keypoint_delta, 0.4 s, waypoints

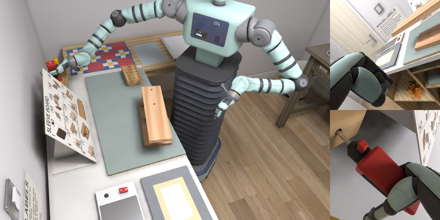R -579 825 1104, -100 5 -1, 1 -6 -100, 78, tips 12 -6 104, 18 84 105, 3 85 105. L 288 890 856, -28 93 -23, 54 35 77, 0, tips 18 -37 68, 14 -41 105, 5 -37 62. Base. Camera 1867, 3 70 71, 100 -5 0

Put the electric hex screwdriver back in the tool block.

R623487513t500500500i500500500m500500500 L500500500500500500500500500t500500500i500500500m500500500 B500500500
